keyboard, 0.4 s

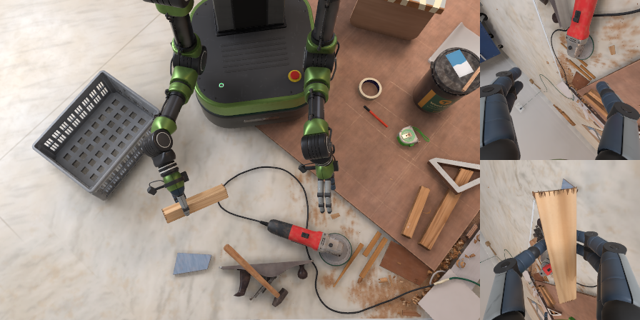R -176 1364 231, 19 83 -53, -40 56 73, 35, tips 0 -26 145, 12 25 146, -12 26 147. L 304 1364 265, 22 66 -72, 36 64 68, 116, tips 0 67 146, 12 -66 147, -12 -66 147. Camera 1648, 1 96 28, 100 -1 0

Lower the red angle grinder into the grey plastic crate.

R> a84 f4 w46 i3 e4 j5 x15 L> a1 f22 s14 k4 q21 j23 z7 index 0 -1 0
